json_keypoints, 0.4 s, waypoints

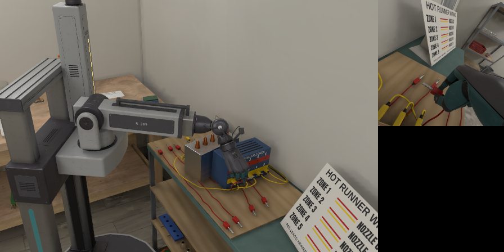R 652 -53 976, 15 17 -97, 52 -85 -7, 0, tips 16 39 122, 15 64 122, 7 33 70, -8 29 63, -17 31 56. Base. Camera 555 -1292 1884, -8 87 -48, 99 10 1
{"arm": {"points": [634.5, -73.8, 1092.6, 647.2, -44.7, 976.4, 657.7, -61.7, 975.0], "thumb": [15.6, 39.0, 122.3], "index": [15.5, 63.7, 122.4], "middle": [6.9, 32.5, 69.6], "ring": [-7.8, 28.8, 63.2], "little": [-16.9, 31.3, 55.8]}, "base": [0.0, 0.0, 0.000]}

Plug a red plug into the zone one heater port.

{"arm": {"points": [643.8, -69.0, 1094.5, 647.1, -37.1, 978.4, 662.1, -50.7, 976.8], "thumb": [19.1, 68.1, 107.1], "index": [19.9, 37.0, 113.0], "middle": [7.0, 32.5, 69.5], "ring": [-8.6, 29.2, 63.0], "little": [-16.2, 31.4, 56.0]}, "base": [0.0, 0.1, 0.000]}
